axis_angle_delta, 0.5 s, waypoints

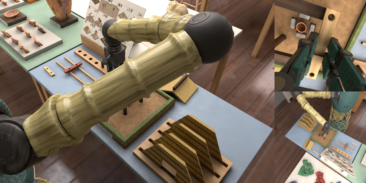R 600 -294 146, 0 0 -100, 50 86 0, 20. Base. Camera -172 -583 877, 68 16 -72, 24 -97 0

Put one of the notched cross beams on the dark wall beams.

position: 0.0 0.0 -1.4; gripper: 1.1
base: 0.0 0.0 0.0
